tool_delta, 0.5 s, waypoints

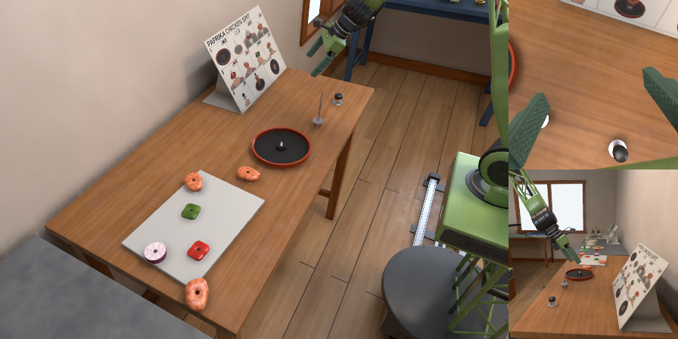R 208 619 1208, -52 84 13, -3 -17 98, 104. Base. Camera 815, 0 69 72, 100 1 0

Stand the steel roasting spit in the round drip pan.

R502474502507497497445
